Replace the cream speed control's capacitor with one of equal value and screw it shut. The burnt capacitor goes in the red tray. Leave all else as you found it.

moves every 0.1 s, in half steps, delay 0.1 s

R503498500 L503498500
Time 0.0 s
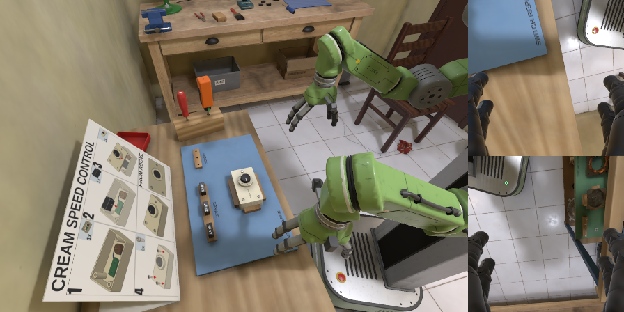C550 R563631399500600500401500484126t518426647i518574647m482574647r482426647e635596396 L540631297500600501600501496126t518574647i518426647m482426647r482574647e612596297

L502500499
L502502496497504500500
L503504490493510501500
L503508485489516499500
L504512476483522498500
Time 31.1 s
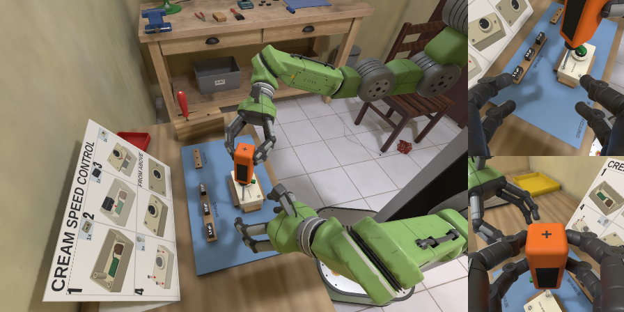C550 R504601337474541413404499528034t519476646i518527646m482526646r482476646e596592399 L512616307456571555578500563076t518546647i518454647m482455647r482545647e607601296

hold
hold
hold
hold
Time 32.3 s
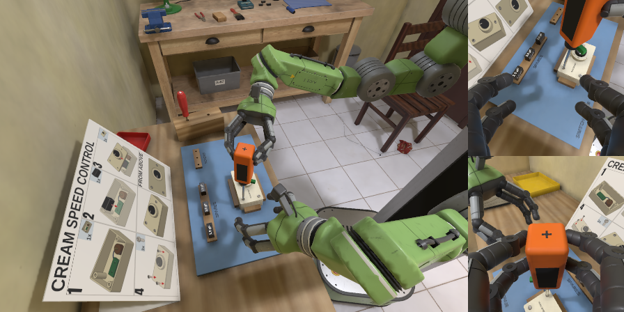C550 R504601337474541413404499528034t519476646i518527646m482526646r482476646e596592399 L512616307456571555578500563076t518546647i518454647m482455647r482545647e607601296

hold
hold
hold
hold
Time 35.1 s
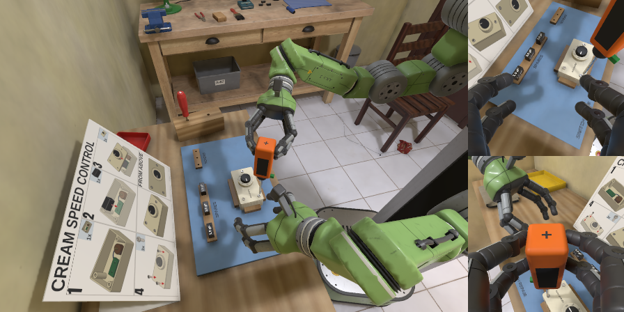C550 R516599340474542413404500528034t518476646i518527646m482526646r482476646e606595401 L511617307456571555578500563076t518546647i518454647m482455647r482545647e607601296

hold
R505506503498498501500
R505516503498496501500
R504518502
R501514502
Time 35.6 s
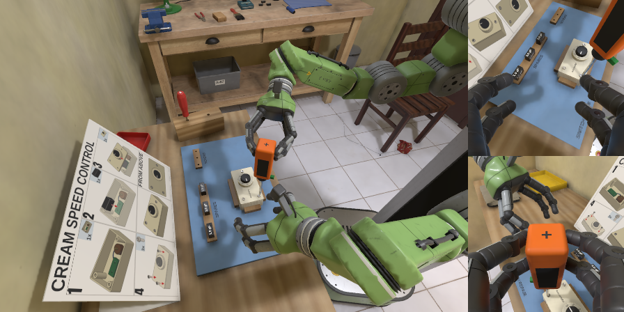C550 R516601340475542412404500527034t518476646i518526646m482526646r482476646e606595401 L511617307456571555578500563076t518546647i518454647m482455647r482545647e607601296

R503516500
R503520500
R503520500
hold
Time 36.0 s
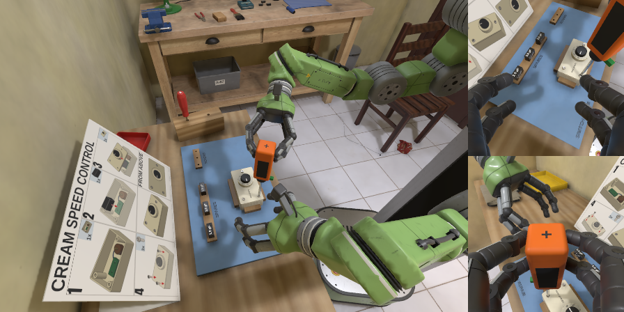C550 R516602340475541412404499527034t519476646i518527646m482526646r482476646e606596401 L512616307456571555578500563076t518546647i518454647m482455647r482545647e607601296

hold
hold
hold
hold
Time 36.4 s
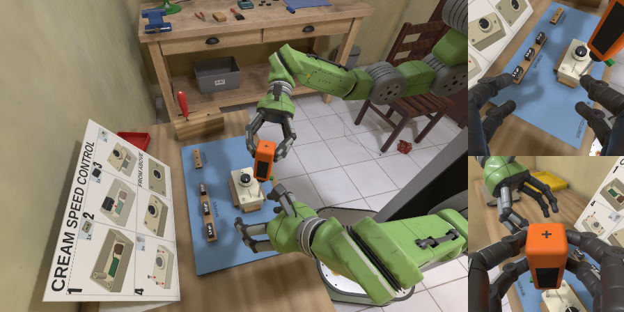C550 R516602340475541412404498527034t519476646i518527646m482526646r482476646e606596401 L512617307456571555578500563076t518546647i518454647m482455647r482545647e607601296

R503518500
hold
hold
hold
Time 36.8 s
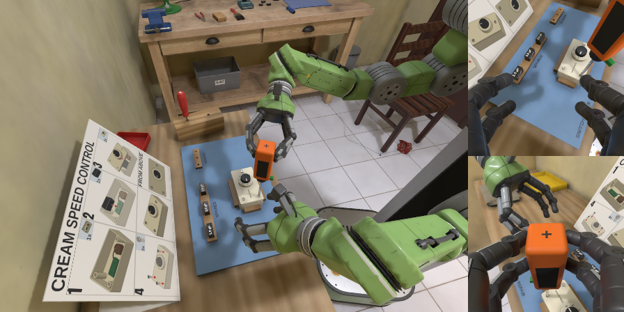C550 R516602340475540412404498527034t519476646i518527646m482526646r482476646e606596401 L512616307456571555578500563076t518546647i518454647m482455647r482545647e607601296

hold
hold
R503518500
hold
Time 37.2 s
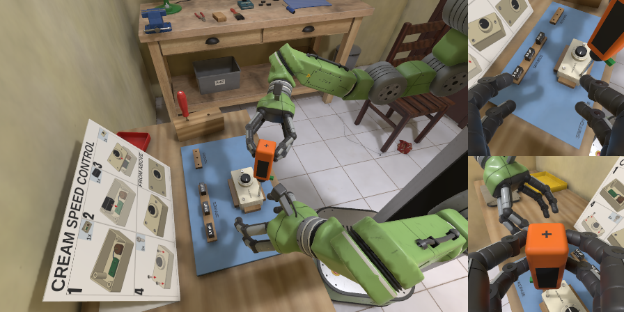C550 R516602340475540412404498527034t519476646i518527646m482526646r482476646e606596401 L512616307456571555578500563076t518546647i518454647m482455647r482545647e607601296

hold
hold
hold
hold
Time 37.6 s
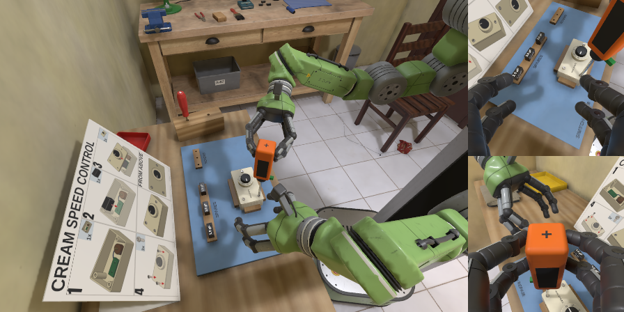C550 R516602340475540412404498527034t519476646i518527646m482526646r482476646e606596401 L512616307456571555578500563076t518546647i518454647m482455647r482545647e607601296

hold
R502520499
hold
R503520500
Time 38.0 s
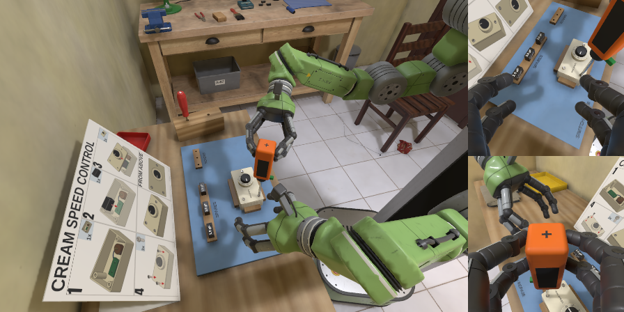C550 R516601340475540412404498527034t519476646i518527646m482526646r482476646e606596401 L512616307456571555578500563076t518546647i518454647m482455647r482545647e607601296

R503520500
hold
hold
R503520500
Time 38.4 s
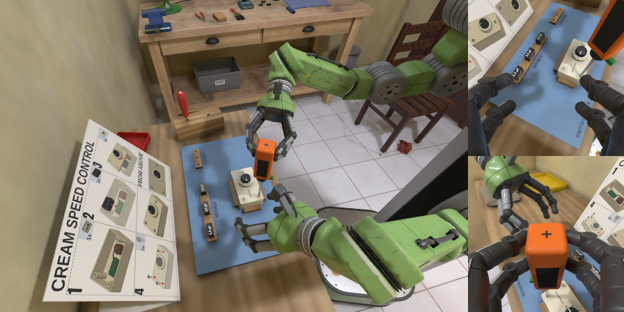C550 R516601340475540412404498527034t519476646i518527646m482526646r482476646e606596401 L512616307456571555578500563076t518546647i518454647m482455647r482545647e607601296

hold
hold
hold
hold
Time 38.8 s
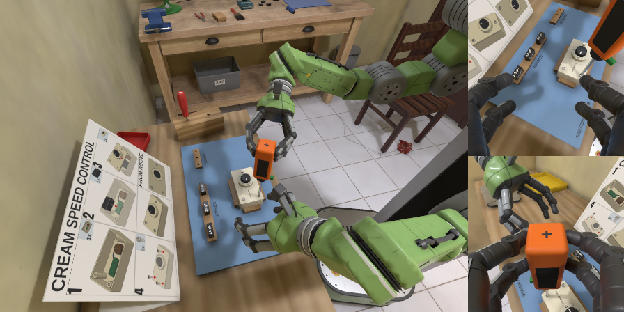C550 R516601340475540412404498527034t519476646i518527646m482526646r482476646e606596401 L512616307456571555578500563076t518546647i518454647m482455647r482545647e607601296

R503518500
hold
hold
hold
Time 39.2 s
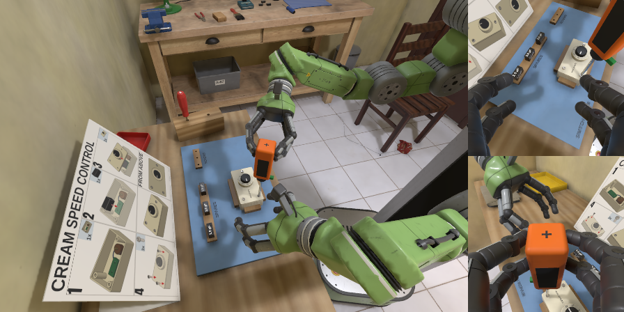C550 R516601340475540412404499527034t519476646i518527646m482526646r482476646e606596401 L512616307456571555578500563076t518546647i518454647m482455647r482545647e607601296

hold
hold
R503494500
R501470502
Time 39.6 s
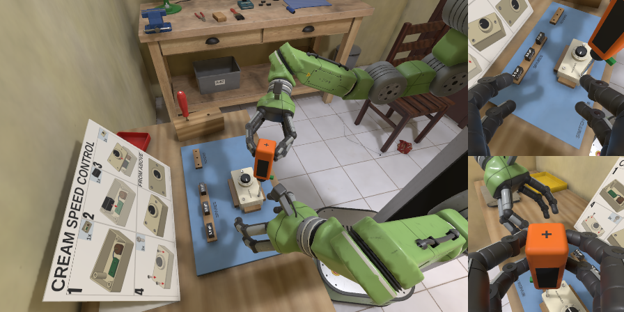C550 R516601340475540412404499527034t519476646i518527646m482526646r482476646e606596401 L512616307456571555578500563076t518546647i518454647m482455647r482545647e607601296

R498450507
R495450519
R484468541
R473486562
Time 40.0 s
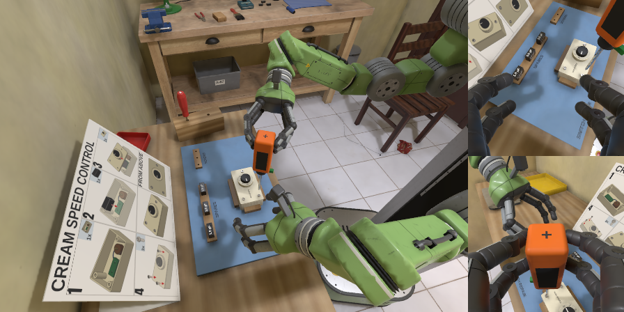C550 R515594342476542412404500527034t518476646i518527646m482526646r482476646e604592402 L511617307456571555578500563076t518546647i518454647m482455647r482545647e607601296

R466496573
R463500572
R468506563
R477512551
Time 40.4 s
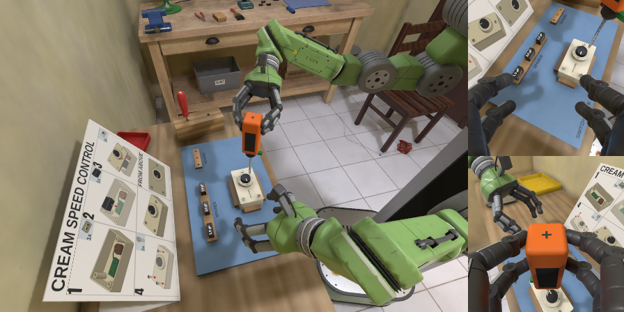C550 R508593356476541412404500526034t518476646i518527646m482526646r482476646e597588407 L511617307456571555578500563076t518546647i518454647m482455647r482545647e607601296

R488524530
R497532512
R504524502
hold
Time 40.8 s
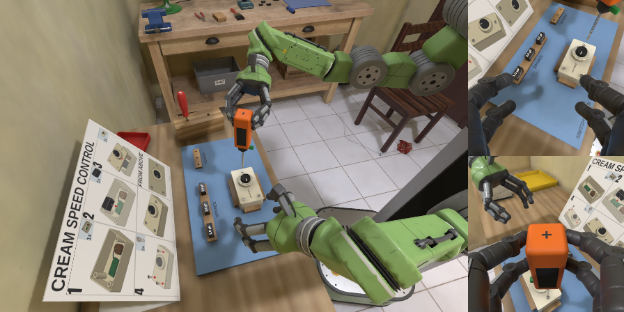C550 R504598363476541412403500526034t518476646i518527646m482526646r482476646e594588410 L511616307456571555578500563076t518546647i518454647m482455647r482545647e607601296

R503498500
hold
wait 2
R503498500
R500498500
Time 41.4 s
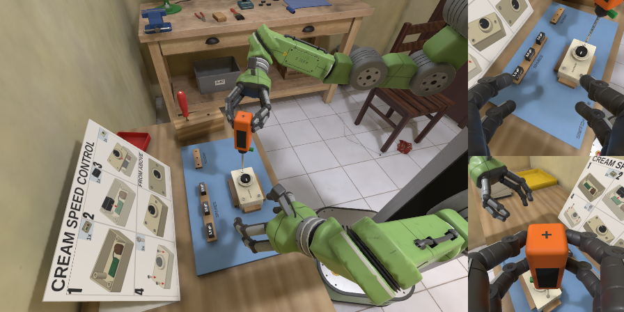C550 R504599363476542412404500527034t518476646i518527646m482526646r482476646e595589410 L511617307456571555578500563076t518546647i518454647m482455647r482545647e607601296

hold
R503498500
hold
hold
R504506502
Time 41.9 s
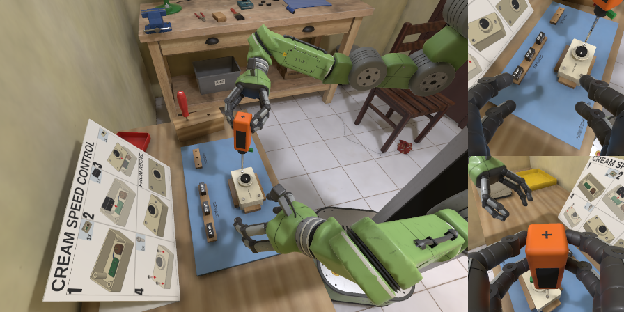C550 R504599363476542412404500526034t518476646i518527646m482526646r482476646e595589410 L511617307456571555578500563076t518546647i518454647m482455647r482545647e607601296

R504516502500502500500
R503518500
R503514500
R503514500
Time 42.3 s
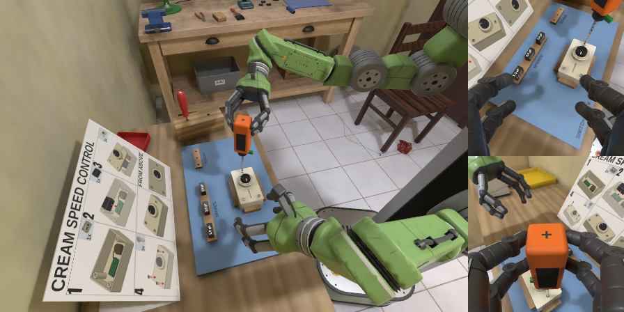C550 R504602363475541412404499527034t519476646i518527646m482526646r482476646e595590409 L511617307456571555578500563076t518546647i518454647m482455647r482545647e607601296

R504518502
R503518500502500499500
hold
hold
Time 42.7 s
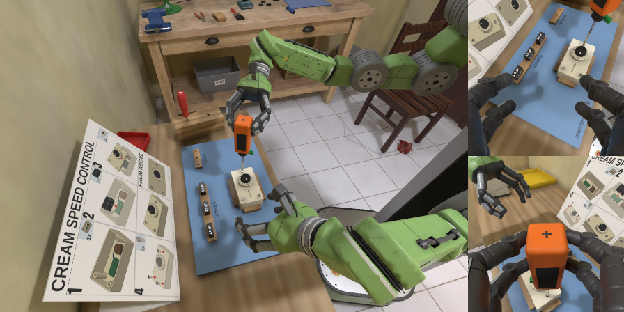C550 R504602363474541412404499527034t519476646i518527646m482526646r482476646e595591410 L512616307456571555578500563076t518546647i518454647m482455647r482545647e607601296

hold
hold
hold
R503520500
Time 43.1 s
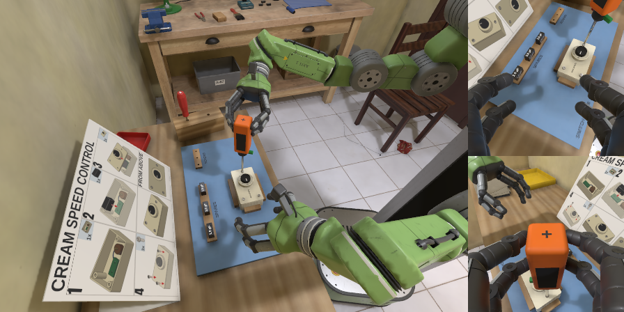C550 R504602363474541412404499528034t519476646i518527646m482526646r482475646e595591409 L512617307456571555578500563076t518546647i518454647m482455647r482545647e607601296

hold
hold
hold
hold
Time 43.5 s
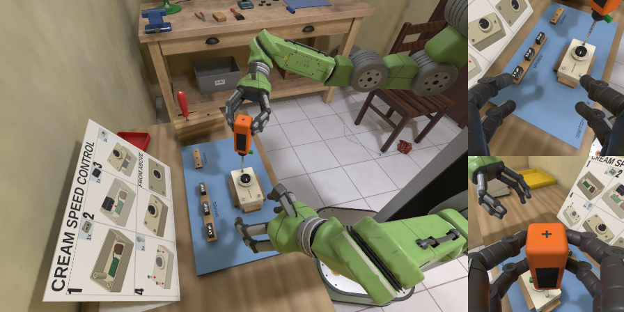C550 R504602363474541412404499528034t519476646i518527646m482526646r482475646e595591410 L512616307456571555578500563076t518546647i518454647m482455647r482545647e607601296

R503520500
hold
hold
hold
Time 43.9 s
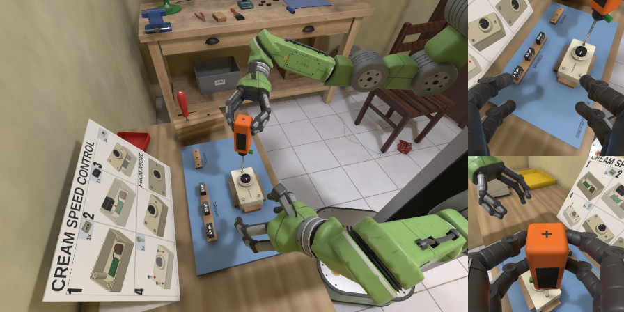C550 R504602363474541412404499528034t519476646i518527646m482526646r482475646e595591410 L512616307456571555578500563076t518546647i518454647m482455647r482545647e607601296

hold
hold
R500520500
hold
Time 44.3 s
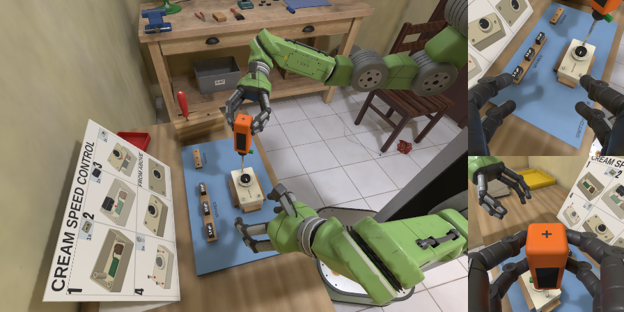C550 R504601363474541412404498528034t519476646i518527646m482526646r482475646e595590410 L512616307456571555578500563076t518546647i518454647m482455647r482545647e607601296

hold
hold
hold
hold
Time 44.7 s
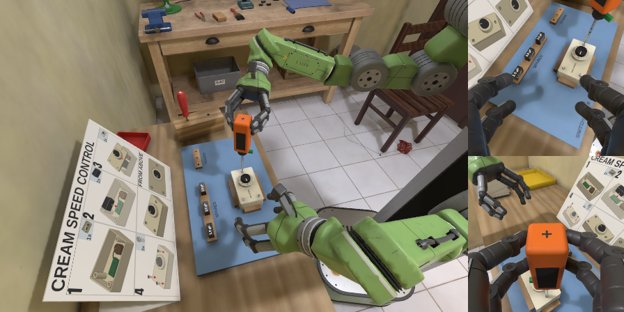C550 R504601363474541412404499528034t519476646i518527646m482526646r482475646e595590410 L512616307456571555578500563076t518546647i518454647m482455647r482545647e607601296

R503522500
hold
hold
R503520500
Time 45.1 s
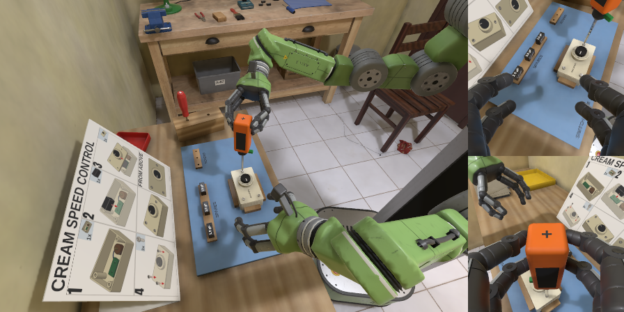C550 R504601363474541412404499528034t519476646i518527646m482526646r482475646e595590410 L512616307456571555578500563076t518546647i518454647m482455647r482545647e607601296

hold
hold
hold
hold
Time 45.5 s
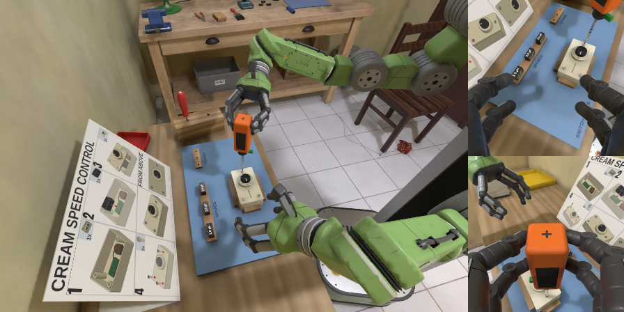C550 R504601363474541412404499528034t519476646i518527646m482526646r482475646e595590410 L512616307456571555578500563076t518546647i518454647m482455647r482545647e607601296

hold
hold
hold
hold
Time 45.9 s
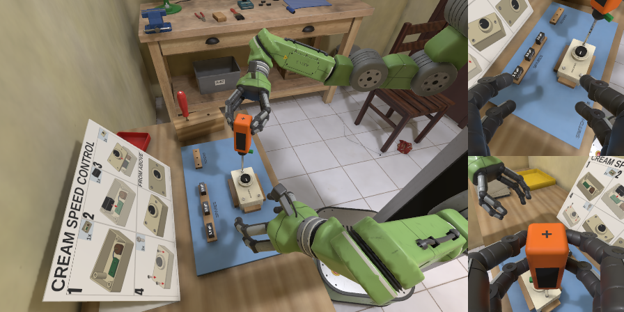C550 R504601363474541412404499528034t519476646i518527646m482526646r482475646e595590410 L512616307456571555578500563076t518546647i518454647m482455647r482545647e607601296

hold
hold
hold
hold
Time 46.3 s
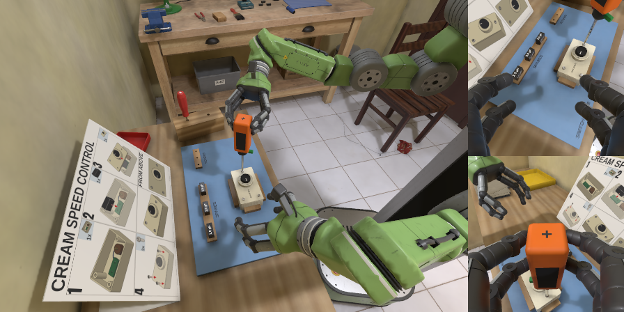C550 R504601363474541412404499528034t519476646i518527646m482526646r482475646e595590410 L512616307456571555578500563076t518546647i518454647m482455647r482545647e607601296

hold
hold
hold
R503486500
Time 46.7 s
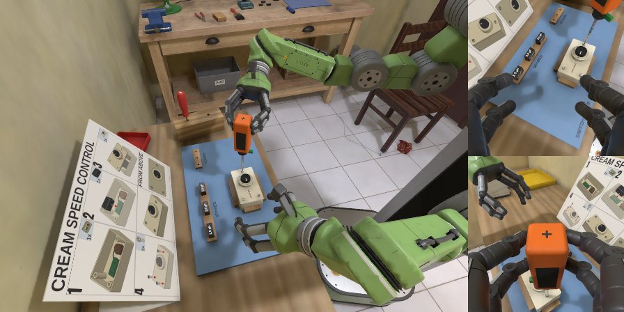C550 R504601363474541412404499528034t519476646i518527646m482526646r482475646e595590410 L512616307456571555578500563076t518546647i518454647m482455647r482545647e607601296

R501454504
R492438522500510500500
R485452545501518502500
R478472569500526503500
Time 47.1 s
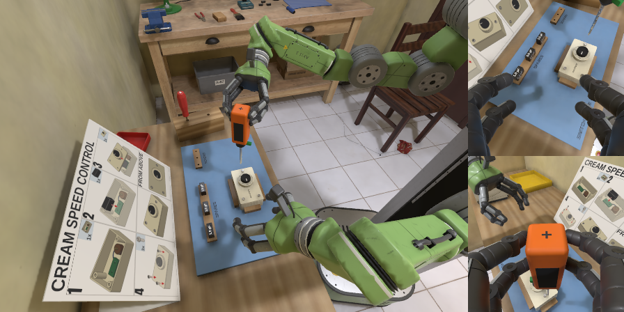C550 R502593366471542414405500532034t519476646i518527646m482526646r482476646e595587410 L511617307456571555578500563076t518546647i518454647m482455647r482545647e607601296

R470484582498532501500
R465494588500536500500
R462496588500536500500
R463494585500536500500
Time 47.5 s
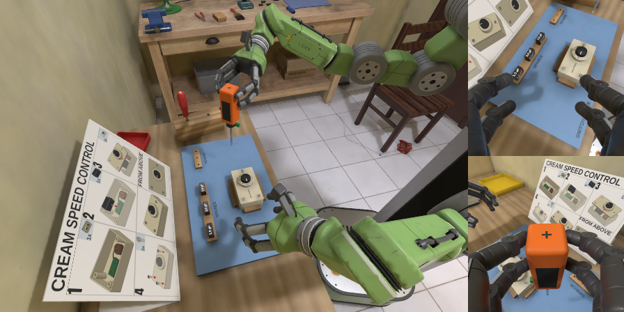C550 R494591383452542423415499553034t519476646i518527646m482526646r482476646e596587414 L511616307456571555578500563076t518546647i518454647m482455647r482545647e607601296

R464494584500536500500
R464494584501536502500
R464492584501536502500
R464492584501536502500 L503498500
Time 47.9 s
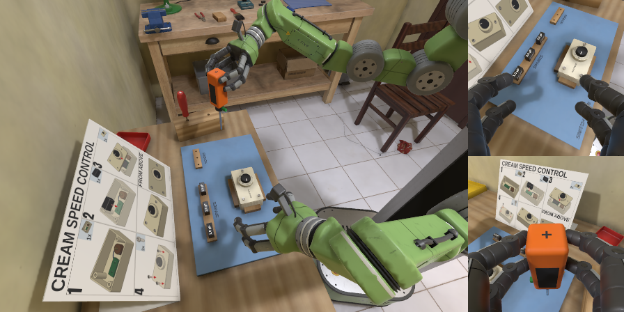C550 R485590402434542438431499573034t519476646i518527646m482526646r482476646e597588418 L511616307456571555578500563076t518546647i518454647m482455647r482545647e607601296

R463494585500536500500
R463494585500536500500
R465494581500536503500
R472506565501530502500
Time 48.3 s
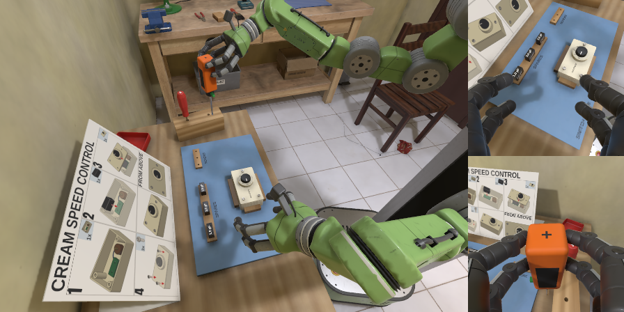C550 R477589421421542456452500588034t519476646i518527646m482526646r482476646e596587422 L511616307456571555578500563076t518546647i518454647m482455647r482545647e607601296

R483516544500520500500
R493510523500512500500
hold
R502496499
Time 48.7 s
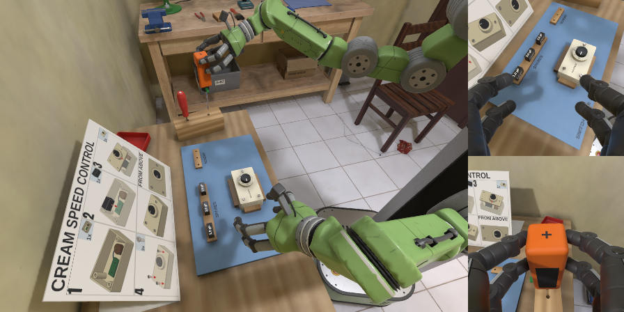C550 R473592429416542467463500593034t519476646i518527646m482526646r482476646e595587423 L511616307456571555578500563076t518546647i518454647m482455647r482545647e607601296

R503498498501500502500
hold
hold
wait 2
R503496498
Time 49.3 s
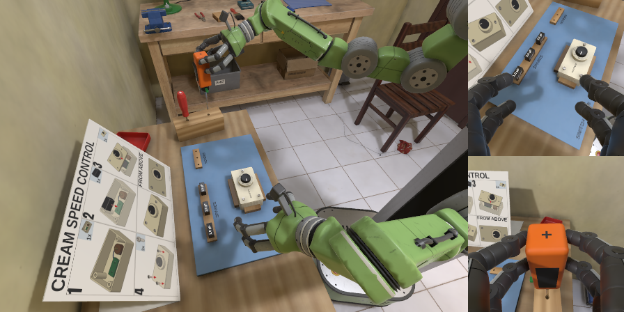C550 R473592429415542467463499593034t519476646i518527646m482526646r482476646e595587423 L511616307456571555578500563076t518546647i518454647m482455647r482545647e607601296

hold
hold
hold
R503510500
R503524500
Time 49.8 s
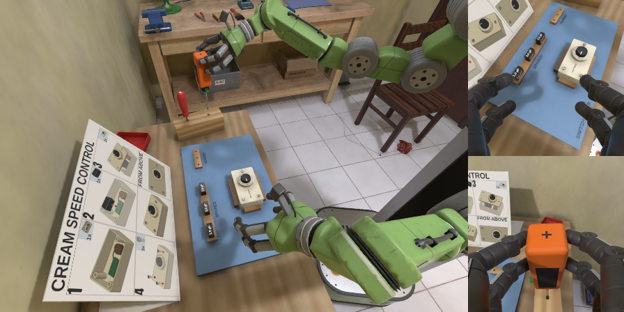C550 R473592429415542467463499593034t519476646i518527646m482526646r482476646e595587423 L511616307456571555578500563076t518546647i518454647m482455647r482545647e607601296

R503530500
R504528499
R504536499
R503544498
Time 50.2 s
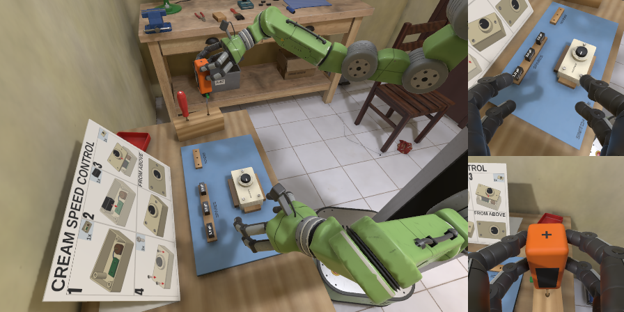C550 R473598429415542467463499593034t519476646i518527646m482526646r482476646e596590423 L511616307456571555578500563076t518546647i518454647m482455647r482545647e607601296

R502552499
R503552500
R503544500
R504530499
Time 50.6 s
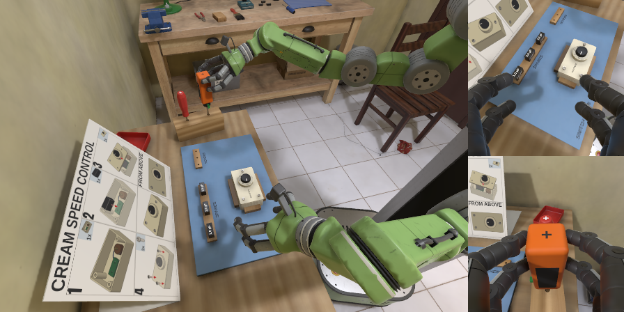C550 R472610429415542467463499593034t519476646i518527646m482526646r482476646e597594422 L511617307456571555578500563076t518546647i518454647m482455647r482545647e607601296

R504512499
hold
hold
hold
R503498500t500528487i499459480m499459480r499539480 Lt500498500i500503500m500503500r500497500
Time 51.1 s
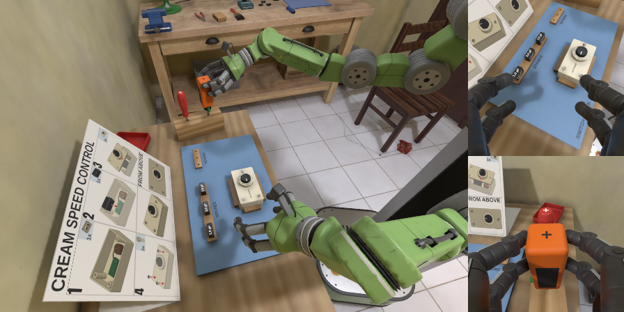C550 R473613429415542467463499593034t519476646i518527646m482526646r482476646e598596422 L511616307456571555578500563076t518546647i518454647m482455647r482545647e607601296

Rt500510497i500485496m500485496r500515496 Lt500492500i500509500m500508500r500492500
Rt500499500i500500501m500500501r500500501 Lt500489500i500512500m500512500r500488500
Rt500499500i500501500m500501500r500499500 Lt500489500i500511500m500511500r500489500
Rt500499500i500501500m500501500r500499500 Lt500491498i500514498m500514498r500486498
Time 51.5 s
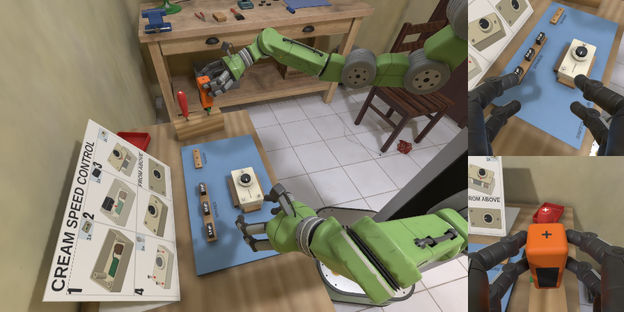C550 R472613429415542467463499593038t518474646i518528647m482528647r482474647e598596422 L511617307456571555578500563058t518537647i518463647m482463647r482537647e607601296

Rt500499499i500501499m500501499r500499499 Lt500498500i500501500m500502500r500498500
Rt500495500i500505500m500504500r500494500 Lt500493498i500509498m500509498r500491498
Rt500487500i500511499m500511499r500487499 Lt500500501i500497501m500497501r500503501
Rt500484501i500515500m500515500r500483500
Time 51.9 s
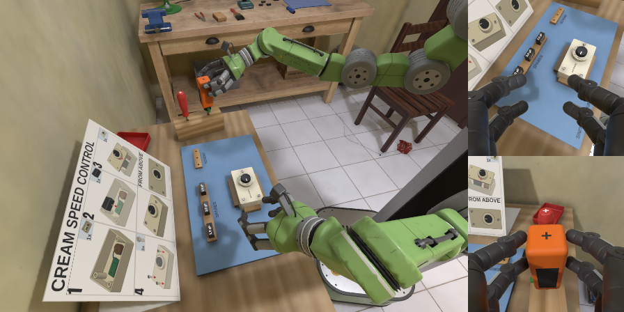C550 R473613429415542467463499593045t518470646i518532647m482531647r482470647e598596422 L511616307456571555578500563042t518530646i518472645m482472646r482528646e607601296

Rt500487501m500513500 Lt500503501
R502500499t500493500
hold
R507496502 L504500505498502501500
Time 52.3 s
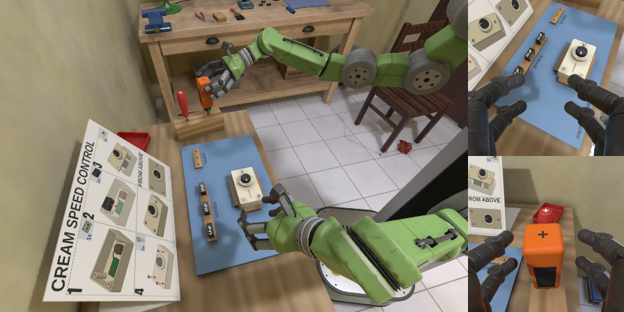C550 R472613429415542467463499593073t518455647i518545647m482545647r482455646e598596422 L511616307456571555578500563048t518532647i518468647m482468647r482532647e607601296

R531484511e501498502 L515504526490510500500e499506508
R557472521e537506502 L530508551483520498500e502504519
R575462528e547508501 L538510562479526496500e503498523
R581460528500498500500e547508501 L538510564478528497500e503496523
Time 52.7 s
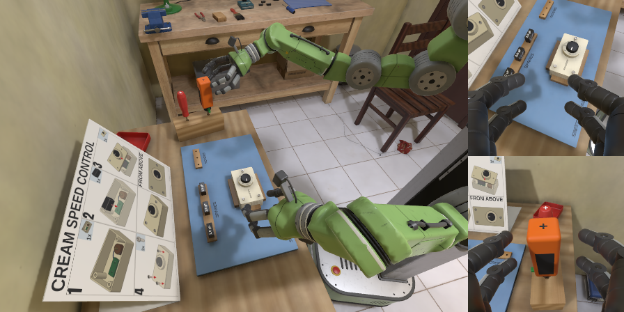C550 R480610432415542467464499593074t518455646i518545647m482545647r482455646e602597422 L515618314462576553584504554048t518532647i518468647m482468647r482532647e608602298

R586464522502494496500 L536512566478528497500e499500521
R589472509502490493500e524500501 L535512564479528496500e500496523
R594480490507482489500e517504499 L535512564478528494500e500492523
R597488475510478484500 L534512562479528496500
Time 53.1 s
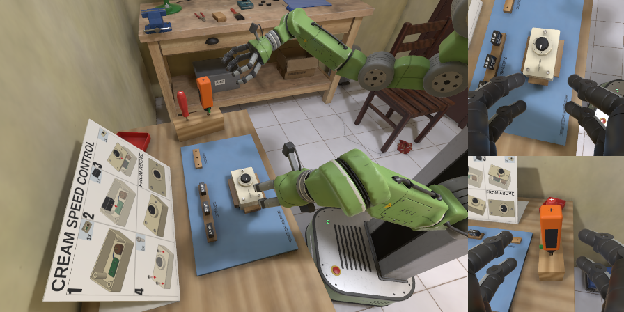C550 R498603435418545464459499591074t518455646i518545647m482545647r482455646e612598422 L523621328474585546593510535048t518532647i518468647m482468647r482532647e609601303

R585494472509480485500 L528510549483522498500
R565494477506482488500 L524506537488516497500
R554496478506484488500e516480495 L520506532490514497500e498498507
R551496480507484489500e512488496 L518506532490514497500
